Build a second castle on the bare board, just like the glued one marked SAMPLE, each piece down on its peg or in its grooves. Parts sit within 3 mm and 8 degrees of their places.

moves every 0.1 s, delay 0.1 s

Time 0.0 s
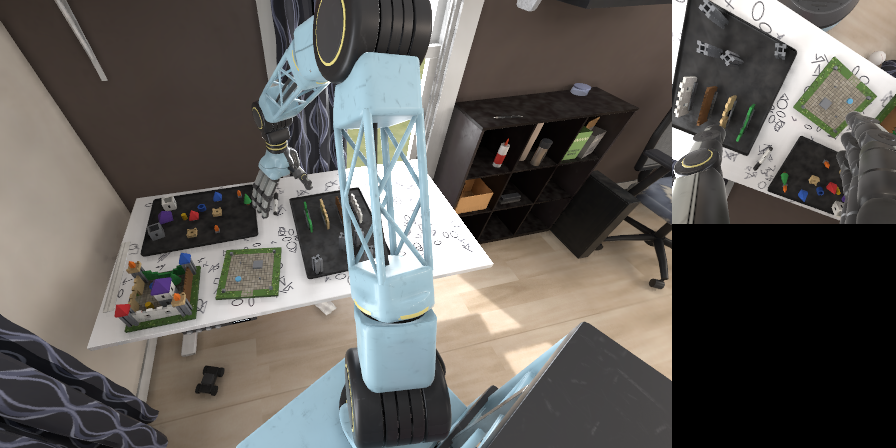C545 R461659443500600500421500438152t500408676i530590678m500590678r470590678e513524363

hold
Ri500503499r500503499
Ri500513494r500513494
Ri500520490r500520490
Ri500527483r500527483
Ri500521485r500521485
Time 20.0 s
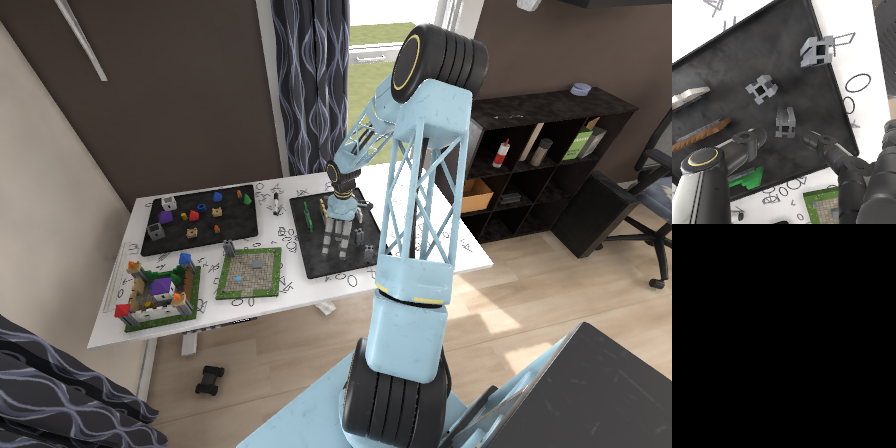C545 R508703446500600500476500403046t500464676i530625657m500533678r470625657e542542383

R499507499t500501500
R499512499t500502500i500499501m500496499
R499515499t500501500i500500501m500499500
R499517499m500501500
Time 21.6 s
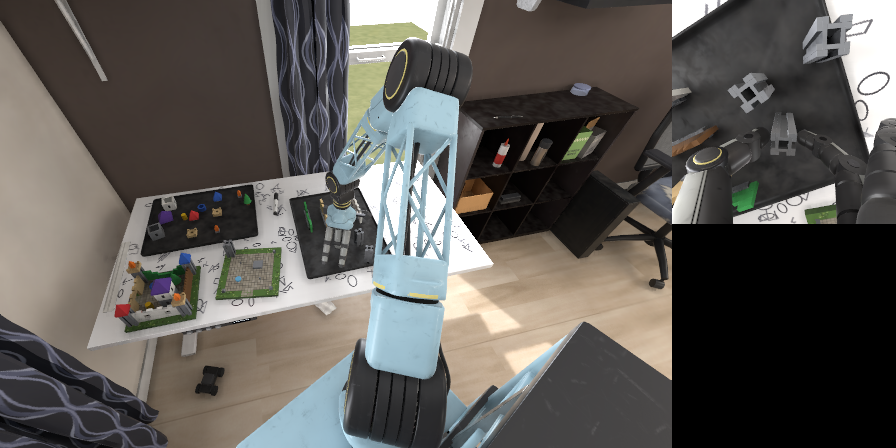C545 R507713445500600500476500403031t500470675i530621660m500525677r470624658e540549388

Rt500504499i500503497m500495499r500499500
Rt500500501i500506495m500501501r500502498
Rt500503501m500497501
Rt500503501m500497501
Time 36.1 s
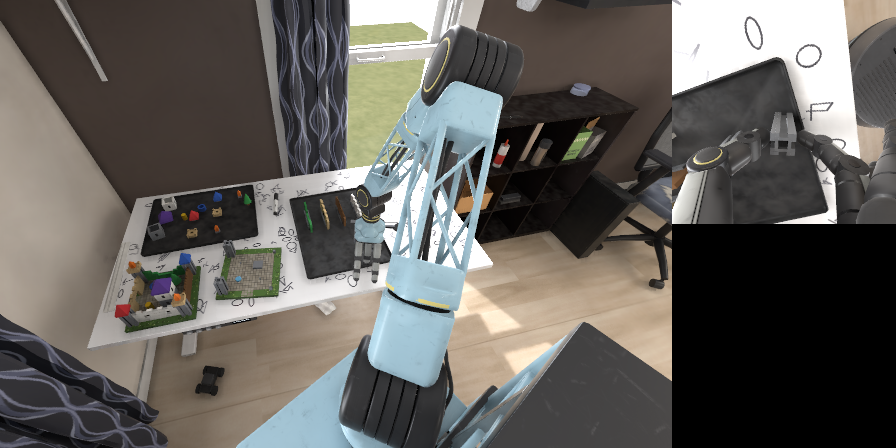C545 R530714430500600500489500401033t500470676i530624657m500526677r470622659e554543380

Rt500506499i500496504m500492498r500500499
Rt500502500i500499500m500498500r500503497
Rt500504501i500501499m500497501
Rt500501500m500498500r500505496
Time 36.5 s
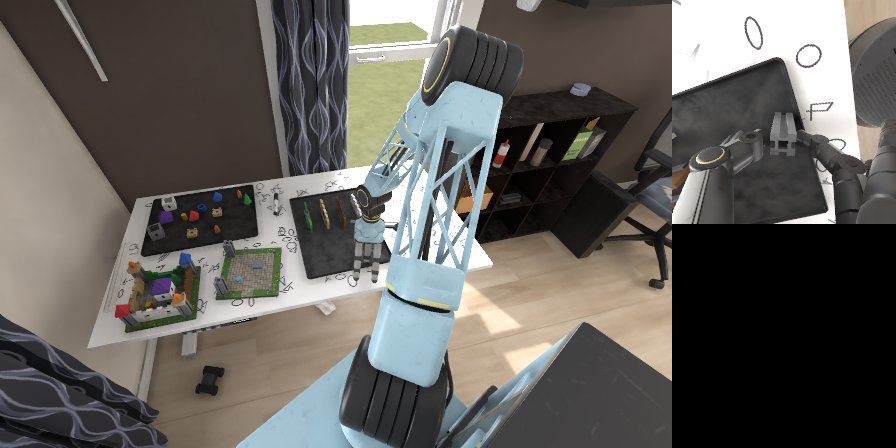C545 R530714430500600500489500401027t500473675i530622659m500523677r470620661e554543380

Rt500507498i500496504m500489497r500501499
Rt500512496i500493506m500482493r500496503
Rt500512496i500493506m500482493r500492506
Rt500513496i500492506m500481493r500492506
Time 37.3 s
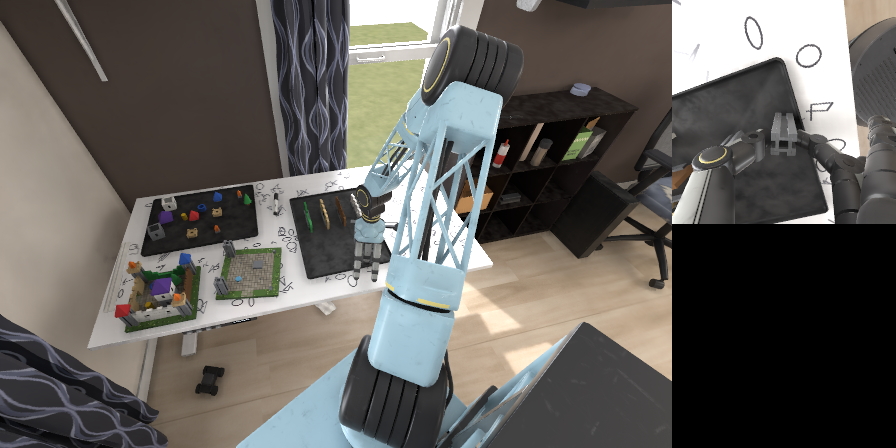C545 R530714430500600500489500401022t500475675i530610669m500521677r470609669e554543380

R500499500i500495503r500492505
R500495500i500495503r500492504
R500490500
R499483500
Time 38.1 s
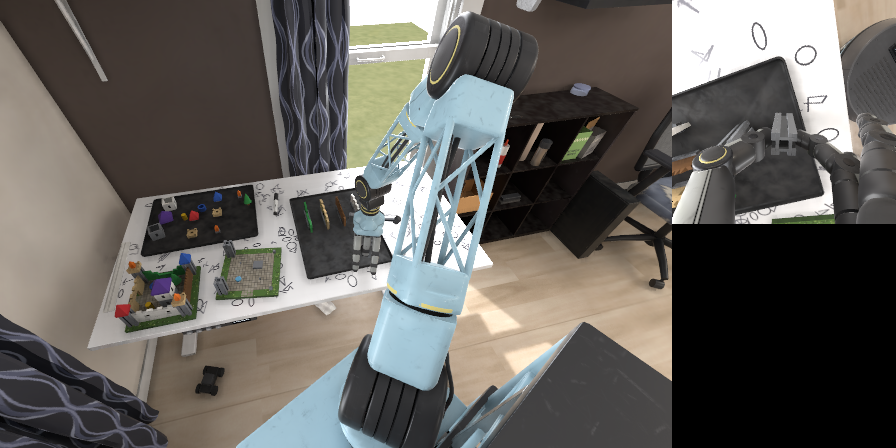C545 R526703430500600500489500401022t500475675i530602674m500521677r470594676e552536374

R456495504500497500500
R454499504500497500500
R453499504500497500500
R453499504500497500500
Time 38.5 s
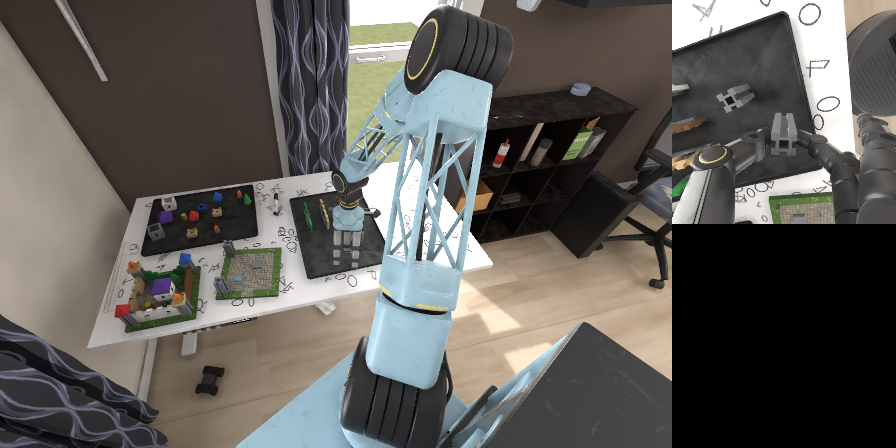C545 R507701432500600500493500400022t500475675i530602674m500521677r470594676e541536377

R453499504500497500500
R453499504500497500500
R454499504500496500500
R454500503500496501500
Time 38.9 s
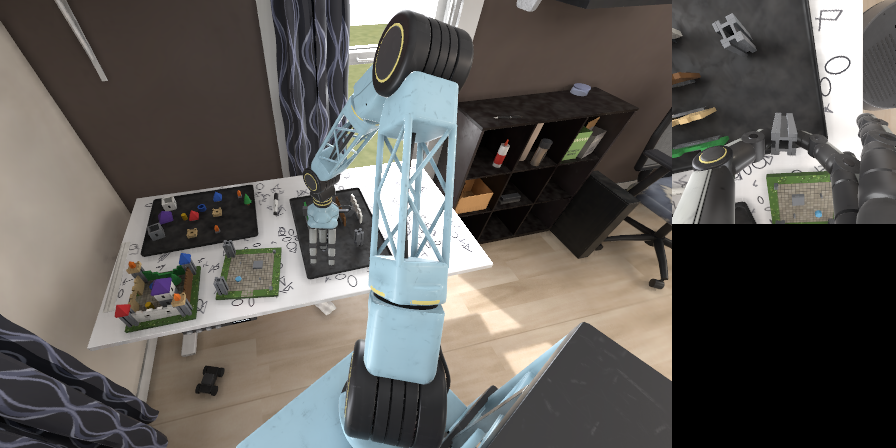C545 R487700433500600500498500400022t500476675i530602674m500521677r470594676e530539381

R453500503501496501500
R454500504501497500500
R454499504500497500500
R454500504500497500500
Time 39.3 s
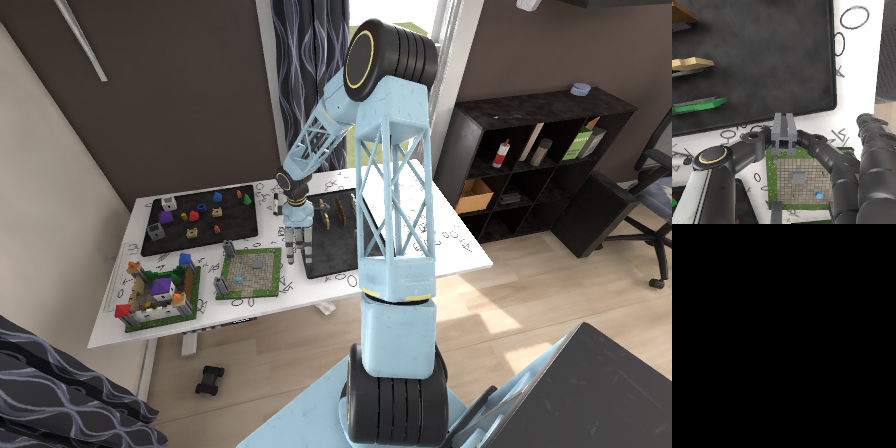C545 R467700435500600500503500400022t500476675i530602674m500521677r470594676e519543385

R455500504
R457502503501498501500
R463505503
R474511503
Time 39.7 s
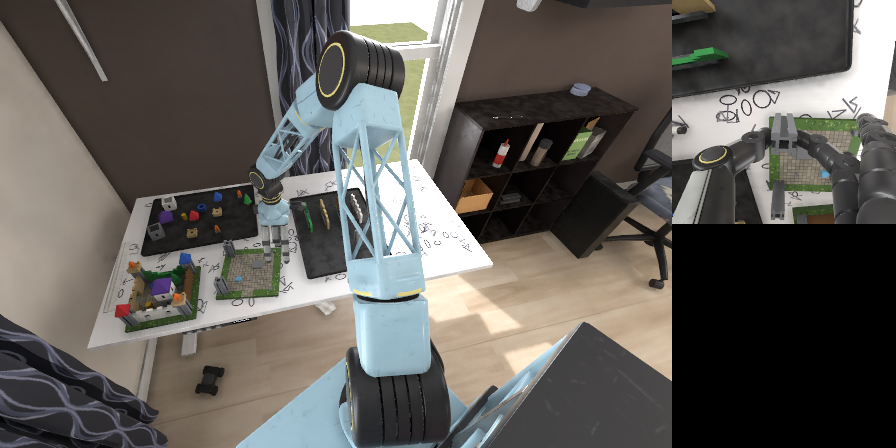C545 R448701436500600500506500400022t500476675i530602674m500521677r470594676e508548388

R484515501500500500500
R493515500
R498511500
hold
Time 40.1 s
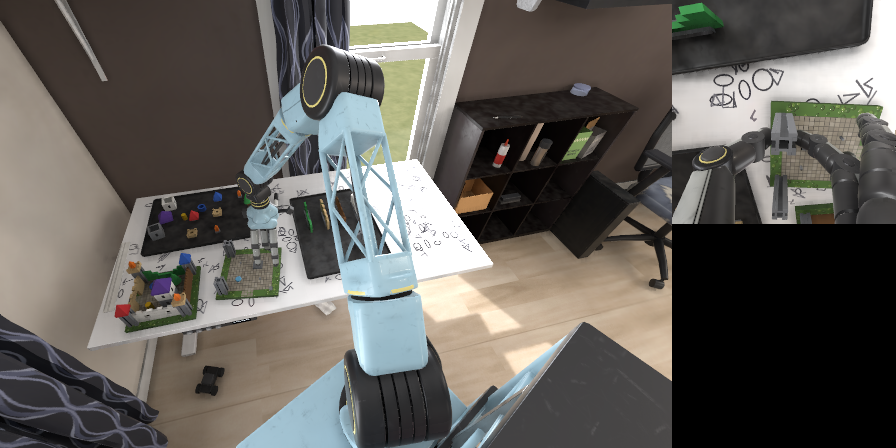C545 R441707437500600500506500400022t500476675i530602674m500521677r470594676e504553390

R501501500
hold
hold
hold
hold
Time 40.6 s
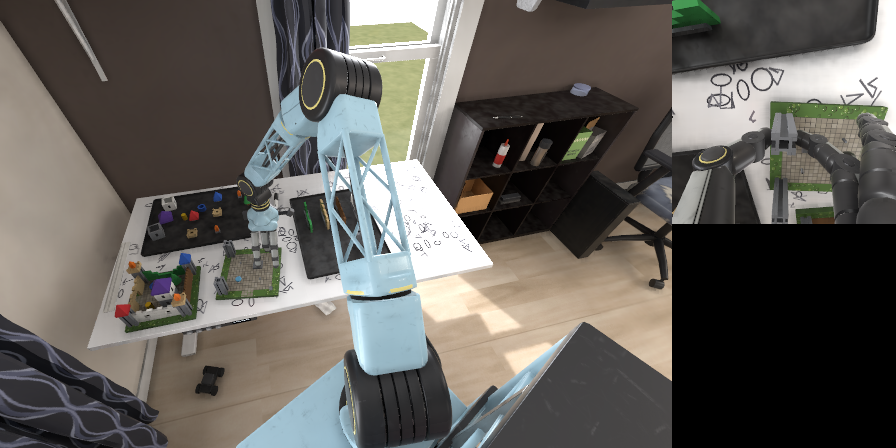C545 R442708437500600500506500400022t500476675i530602674m500521677r470594676e504553390

R501500500500500499500
R501500501500500497500
R500501501
R499502500
R500503499
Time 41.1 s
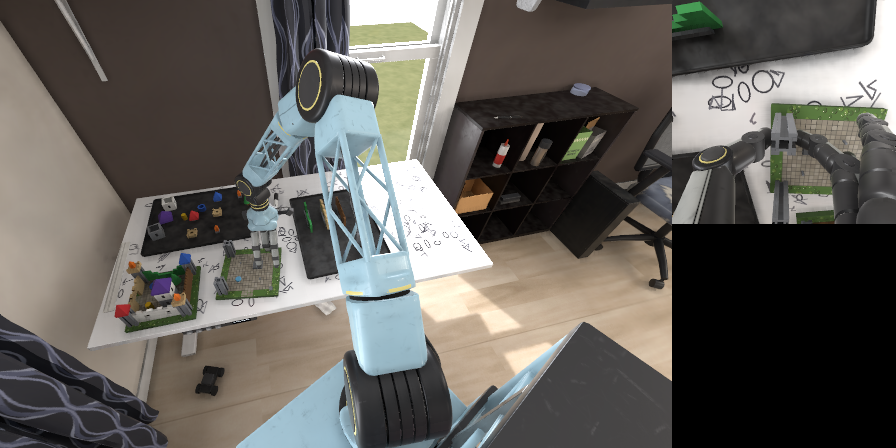C545 R442708437502600500506500400022t500476675i530602674m500521677r470594676e502553391

R500504499
R500505500
R500505500
R500504500
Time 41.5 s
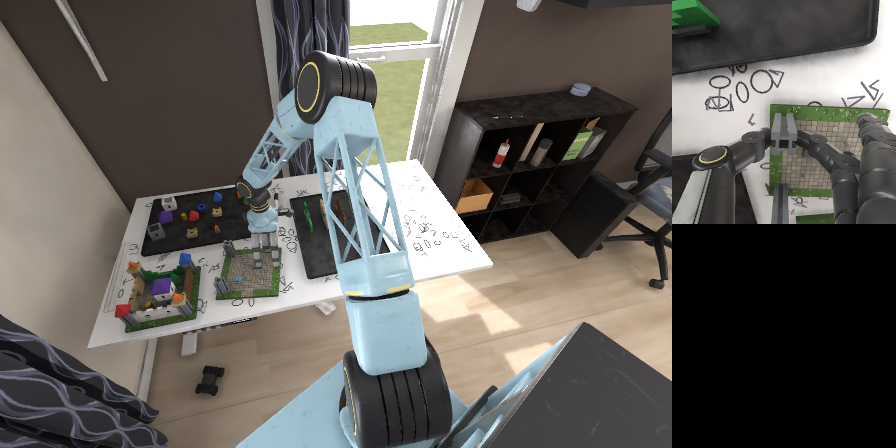C545 R442710437502600500506500400022t500476675i530602674m500521677r470594676e502554391

R501503500
hold
R501501500
R500502500
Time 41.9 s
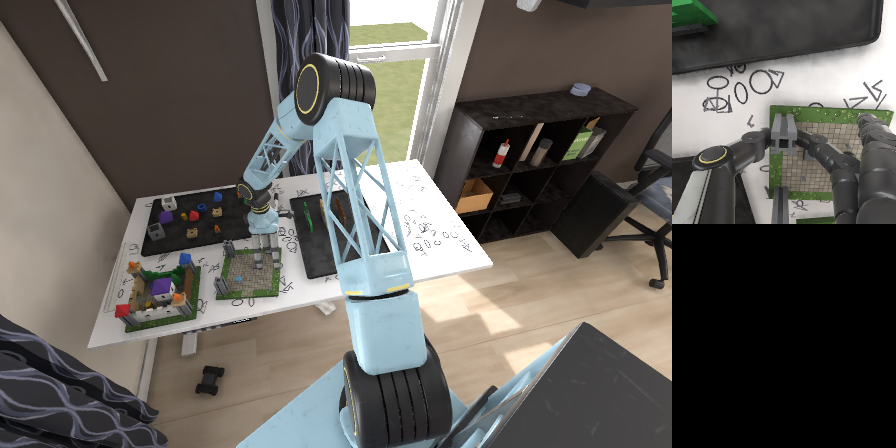C545 R442711437502600500506500400022t500476675i530602674m500521677r470594676e501555391

hold
R500501500
R500501500
hold
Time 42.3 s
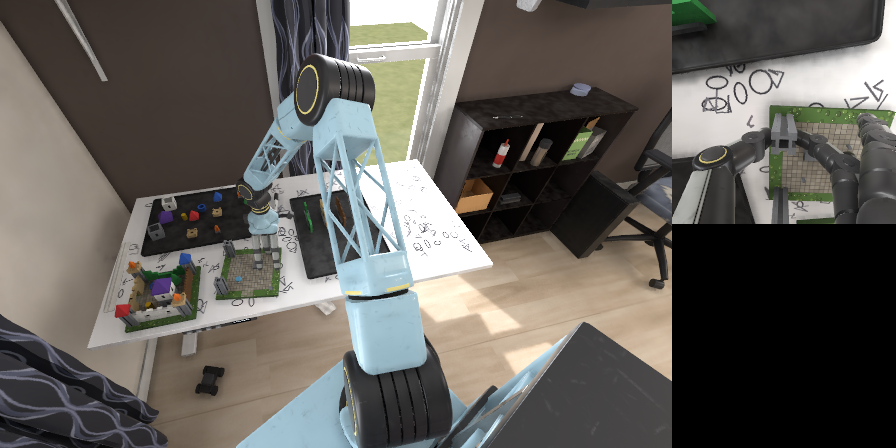C545 R442712437502600500506500400022t500476675i530602674m500521677r470594676e501555392

hold
R501501500
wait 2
Rt500506498m500490497
Rt500501500m500499500
Rt500499500m500501500
hold
Rt500499500m500501500
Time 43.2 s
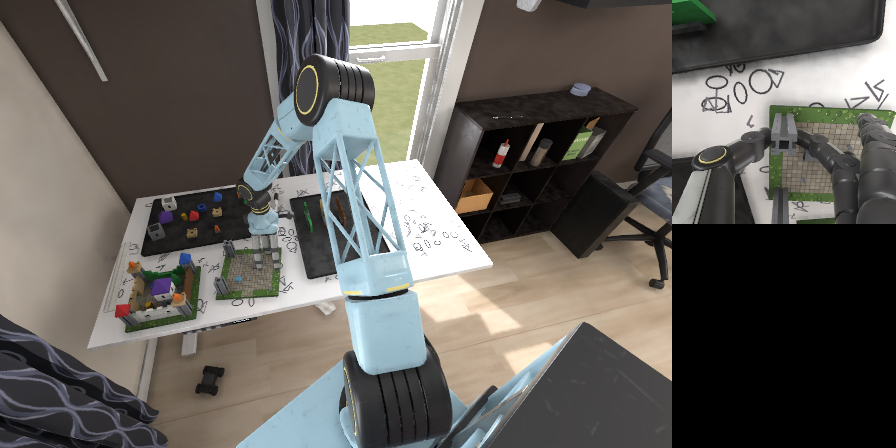C545 R442712437502600500506500400025t500474676i530602674m500523678r470594676e501555392

Rt500499500i500501499m500501500r500502499
Rt500495500i500504498m500505500r500506498
Rt500490500i500513491m500509500r500517491
Ri500513491r500520489
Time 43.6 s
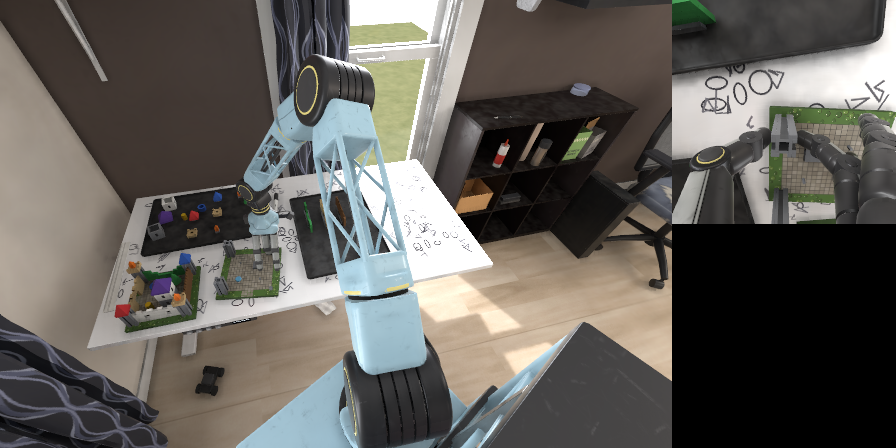C545 R442712437502600500506500400035t500470676i530607671m500528678r470602673e501555392

Rt500495500i500512491m500506500r500519488
Ri500511491r500513490
Ri500509493r500508493
R500498500r500505496
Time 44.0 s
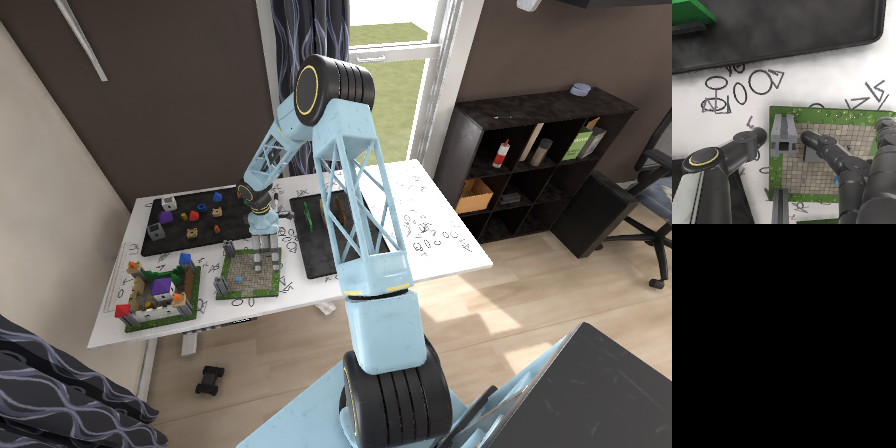C545 R442712437502600500506500400045t500465676i530622659m500534678r470619662e501556392

R500494500r500505496
R500489500r500505496
R500484500
R500482500
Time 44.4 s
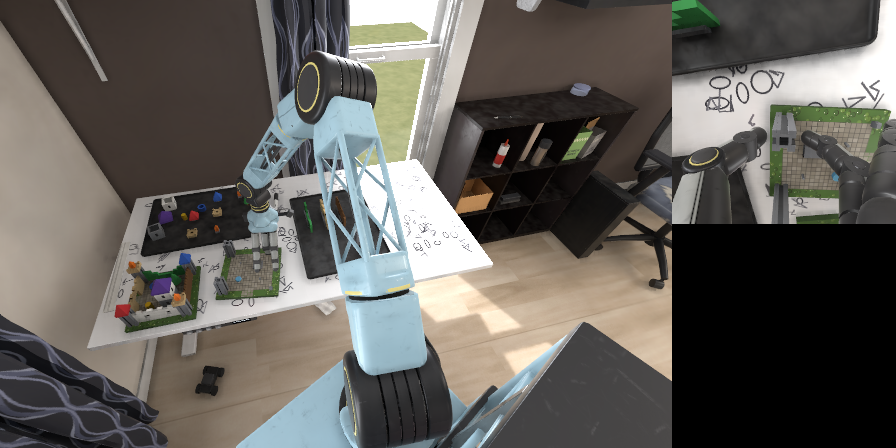C545 R442708437502600500506500400046t500465676i530624657m500534678r470624658e502553390

R499483500
R499488500
R500495500499500500500
hold
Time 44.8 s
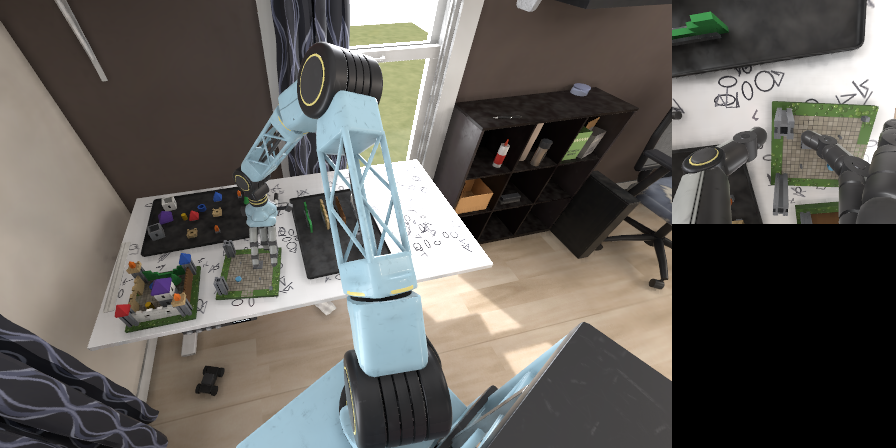C545 R442703437502600500506500400046t500465676i530624657m500534678r470625657e504550389

hold
hold
R504498500
R509495501
R515491503500502500500
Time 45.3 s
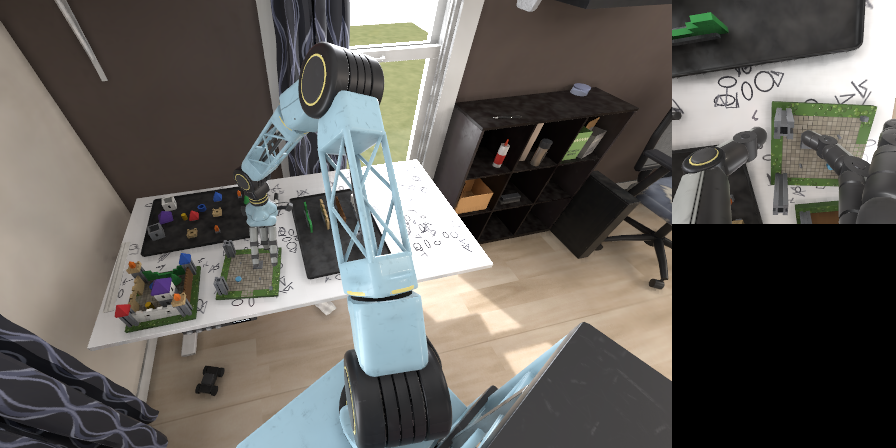C545 R443702437502600500506499400046t500465676i530624657m500534678r470625657e505549388

R521490504500504500500
R528492505500508500500
R534494506500513500500
R535495506500515500500
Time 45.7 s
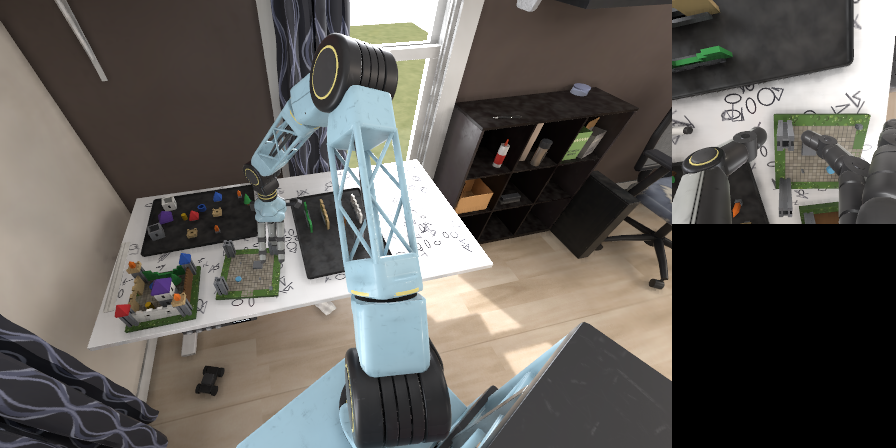C545 R453699439502600500497500400046t500465676i530624657m500534678r470625657e512545386

R535497506500516500500
R533499506500517500500
R531500506500517500500
R529500506500517500500
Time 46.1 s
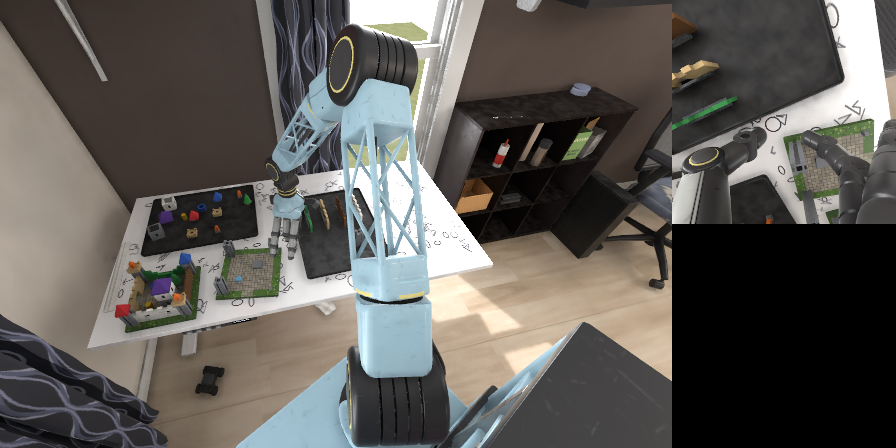C545 R468698442502600499472500404046t500465676i530624657m500534678r470625657e518542384

R529499505500517500500
R529499505501516500500
R528499505501516500500
R528500505500517500500
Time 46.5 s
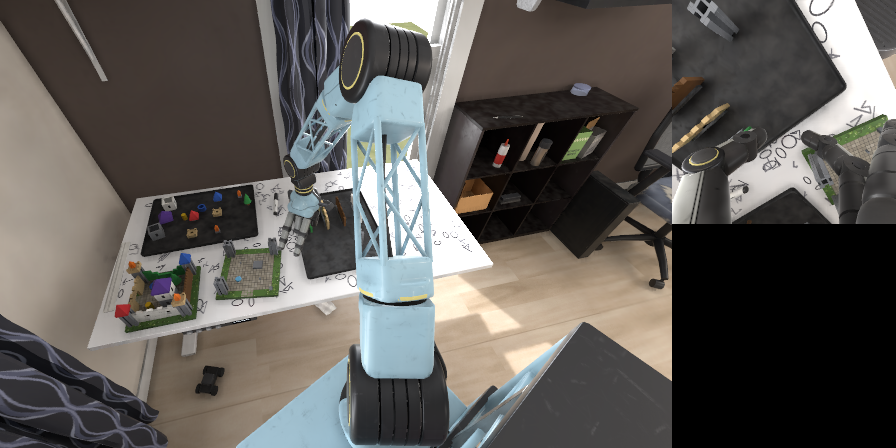C545 R480697444501600500449500414046t500465676i530624657m500534678r470625657e522540382

R528500505500517500500
R528500504500517500500
R529500504500516500500
R531501505500516500500
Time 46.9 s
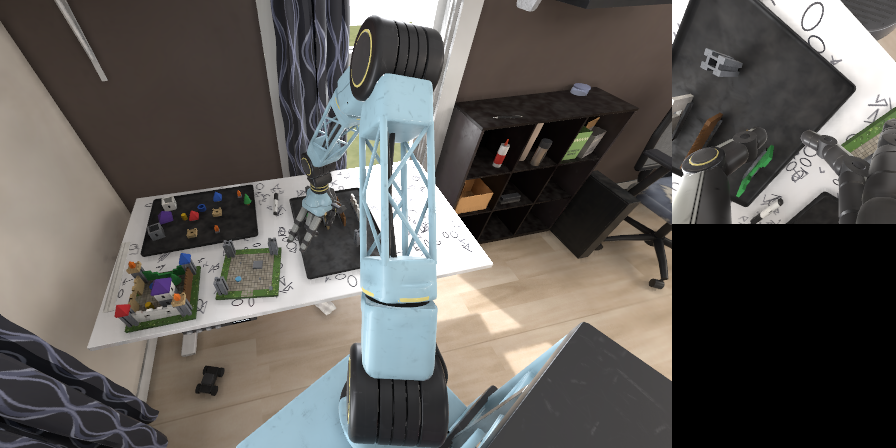C545 R493697446501600499429500430046t500465676i530624657m500534678r470625657e526539381

R532500506500517500500
R534499506501517500500
R537499506501516500500
R538501506500513500500
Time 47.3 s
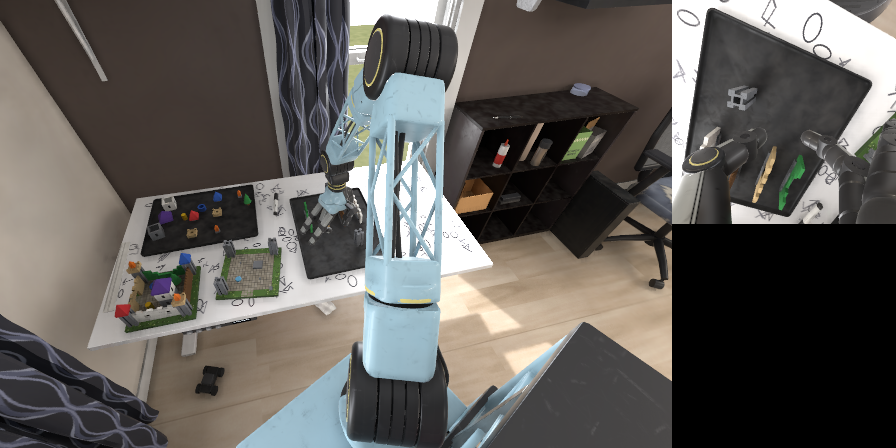C545 R507698449500600500414500450046t500465676i530624657m500534678r470625657e532538380

R536504507500510500500
R528509505500506500500
R519513503
R510513501
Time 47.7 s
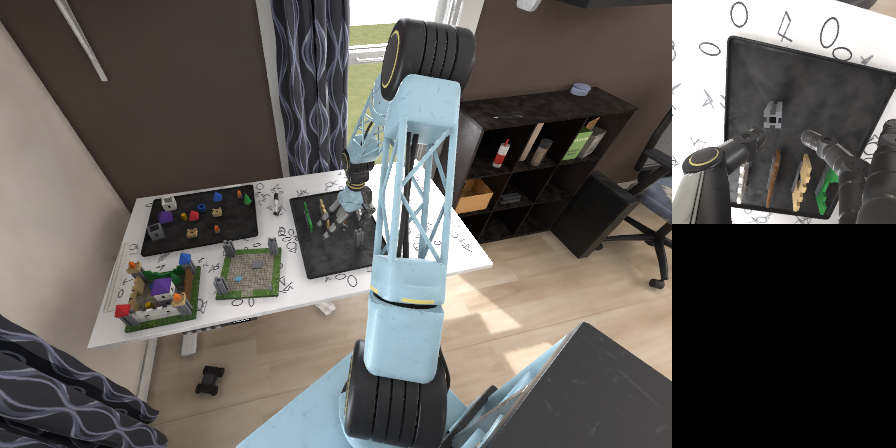C545 R521700451500600500408500461046t500465676i530624657m500534678r470625657e538541382

R503510501
R500505500
hold
hold
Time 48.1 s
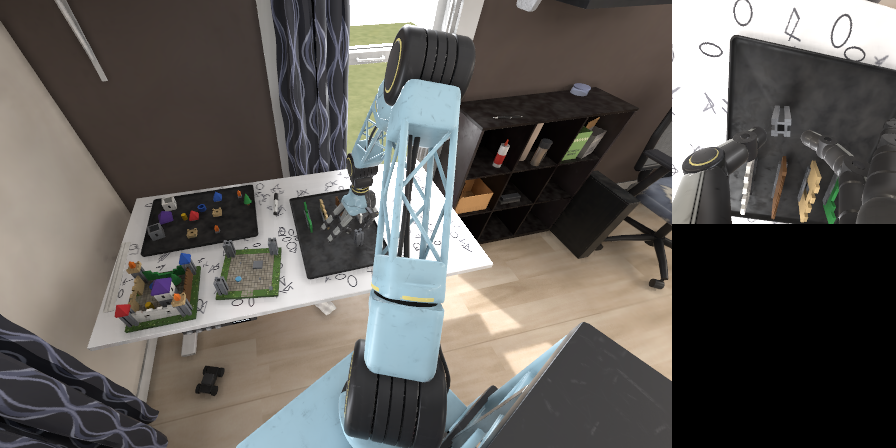C545 R522704451500600500408500461046t500465676i530624657m500534678r470625657e538542383

hold
R500503500m500499500
R501507500t500501500
R501512500t500503500m500497500r500499501
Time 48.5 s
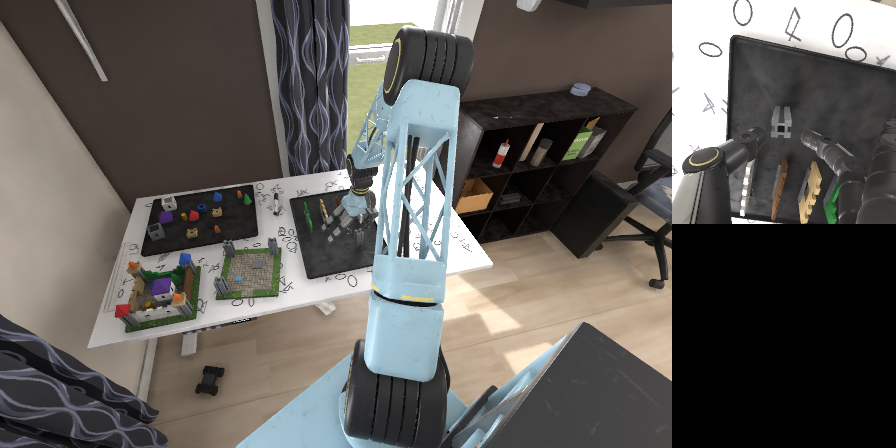C545 R523705451500600500408500461045t500465676i530624657m500533678r470625657e538543384

R501515500t500501500m500499500r500499500
R501516501r500499500
R501515500t500499500r500501499
R500512500
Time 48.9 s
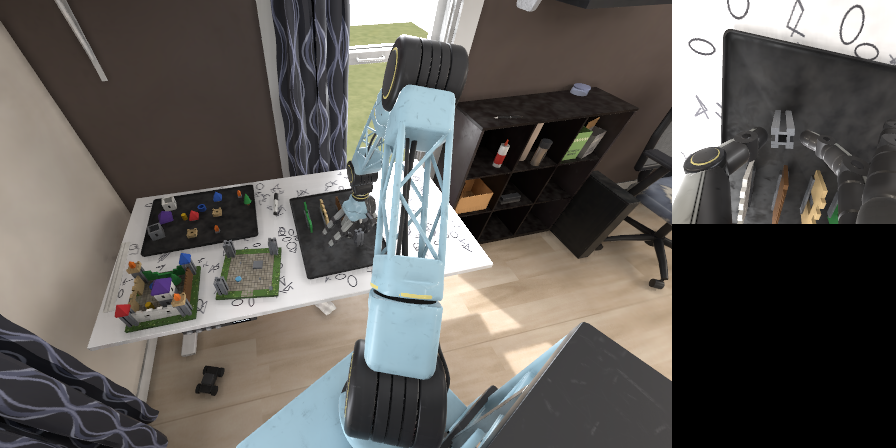C545 R523712451500600500408500461042t500466676i530624657m500532678r470624657e538548388

R499507500
R499503500
hold
hold
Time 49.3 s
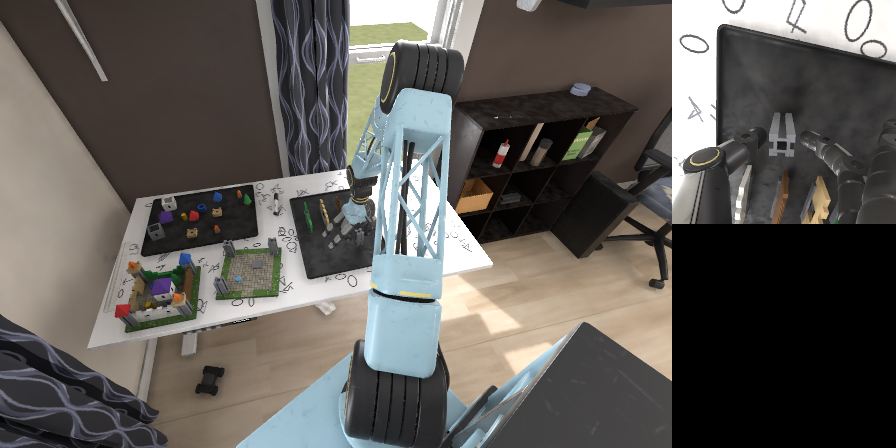C545 R523714452500600500408500461043t500466676i530624657m500532678r470625656e537549389

Rt500503500m500497500
Rt500505500m500496500
Rm500496500
Rt500502500r500499501
Rt500506499i500498502m500491498r500495504
Rt500501500i500500499m500500501r500500501
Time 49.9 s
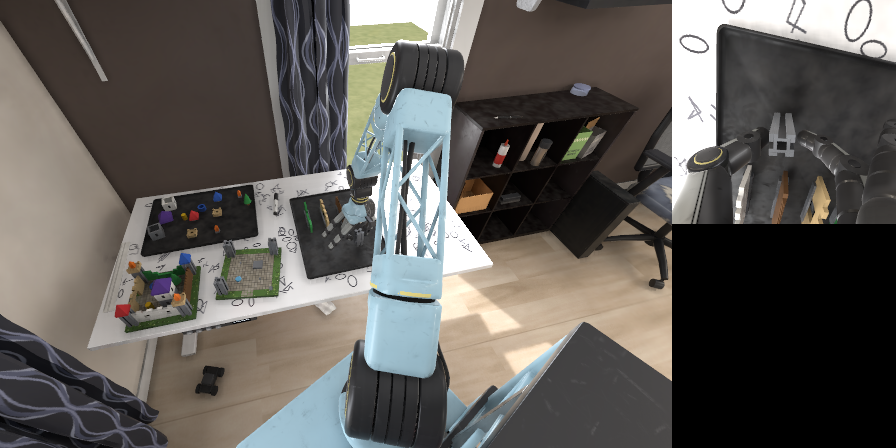C545 R523714452500600500408500461034t500470676i530624657m500527678r470624657e537549389

Rt500504499i500499500m500496499r500499501
Rt500500501i500502498m500501501r500503498
Rt500504501m500497501
Rm500497501
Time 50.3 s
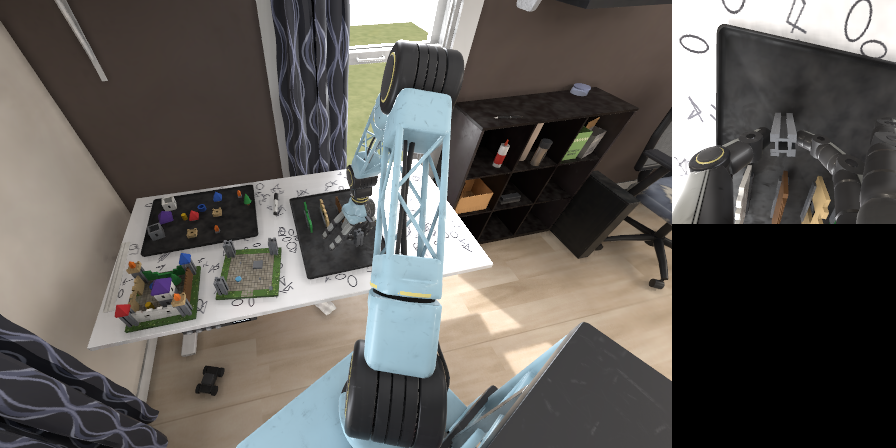C545 R523714452500600500408500461028t500473676i530620661m500524678r470625657e537549389

Rt500505500m500495500
Rt500503499i500503497m500496499
Rt500507497i500500499m500489496r500497503
Rt500512495i500496503m500481492r500493506
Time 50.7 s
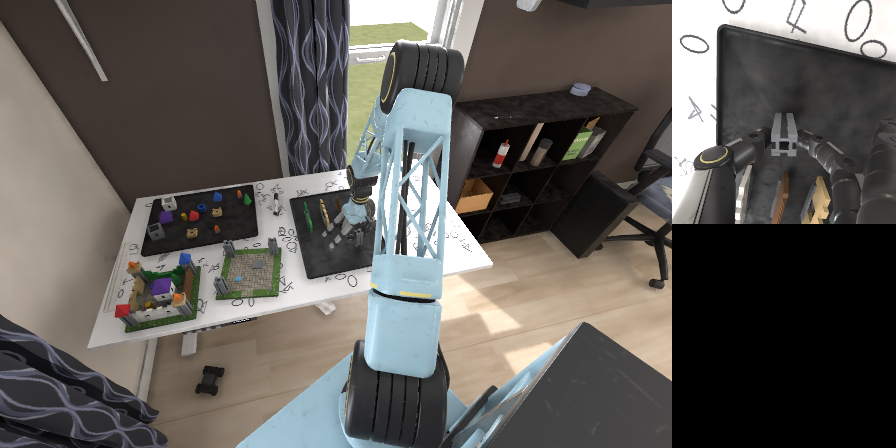C545 R523714452500600500408500461024t500475676i530621661m500522678r470625657e537549389

Rt500514495i500494505m500479492r500491507
Ri500494504m500479492r500492506
Ri500496503r500492506
Ri500496503r500492505
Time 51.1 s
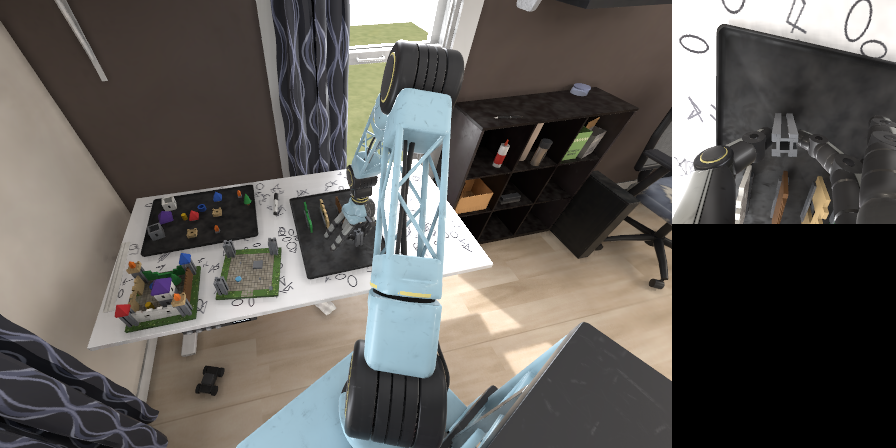C545 R523714452500600500408500461022t500476676i530612668m500522678r470614665e537549389

Ri500494504r500492505
R500498500i500497502r500492505
R500493500r500492505
R500486500i500499501r500492505
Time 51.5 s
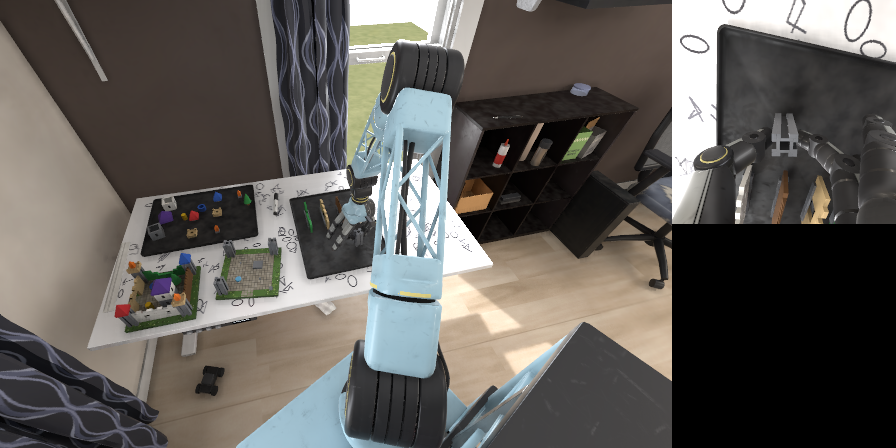C545 R523713451500600500408500461022t500476676i530608670m500522678r470604672e538548388

R499480499
R494477495
R486477486i500501499r500498501
R478482478500502500500
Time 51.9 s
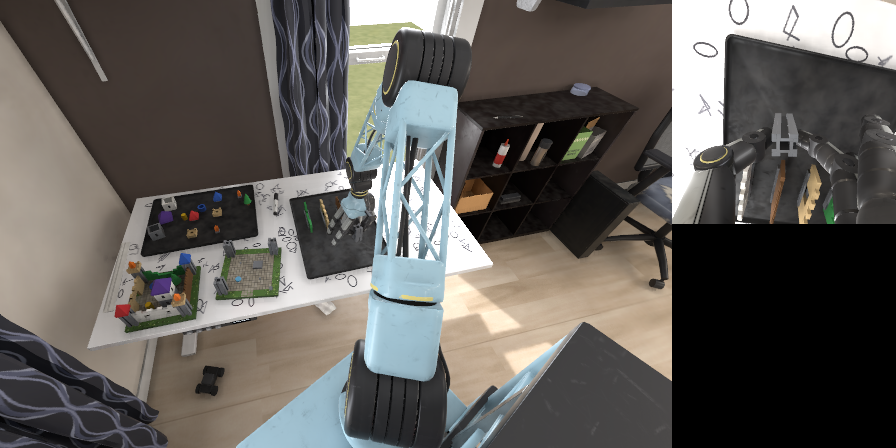C545 R520704449500600500408500461022t500476676i530606671m500522678r470599675e536541382

R471489473500504500500
R468495470499504500500i500497501
R466497469499504500500
R466498468500505500500i500495503r500499500
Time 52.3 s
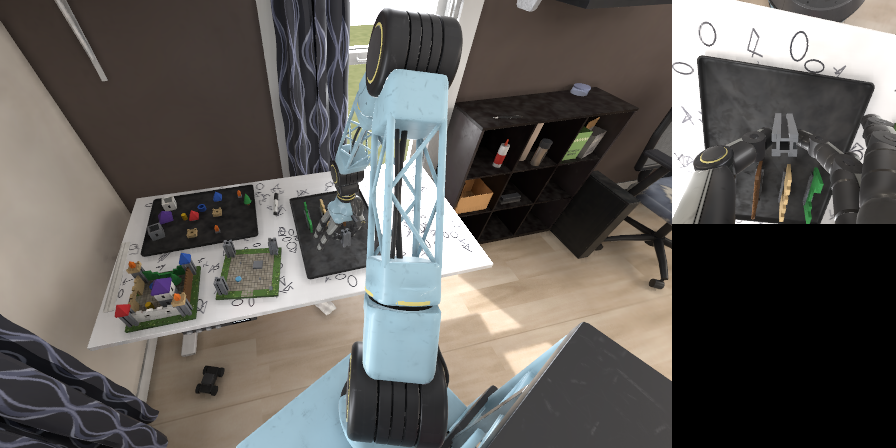C545 R507701436500600500406500467022t500476676i530604672m500522678r470598675e527534376

R467498468500506500500i500493503
R468498468499506500500
R467498469499506500500i500496502r500498501
R466498468499507500500i500496502
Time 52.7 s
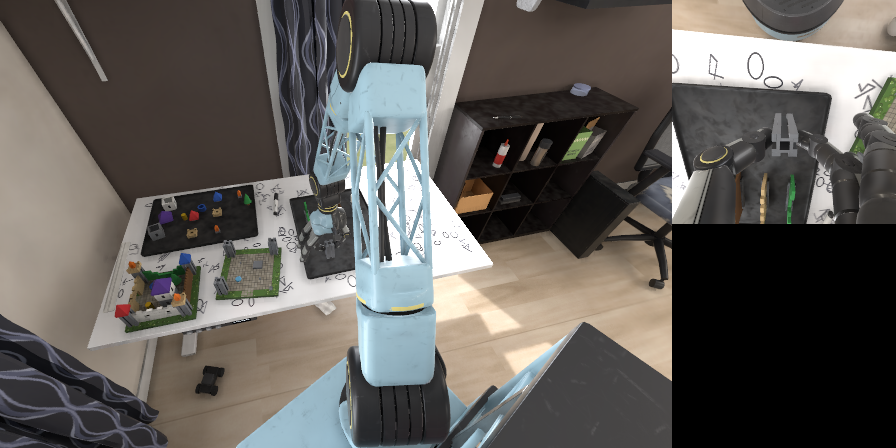C545 R492700422500600500403500476022t500476676i530598675m500522678r470597676e515530371

R466498468500506500500e471492484
R466498468500506500500
R465498470499506501500
R464499474499506501500
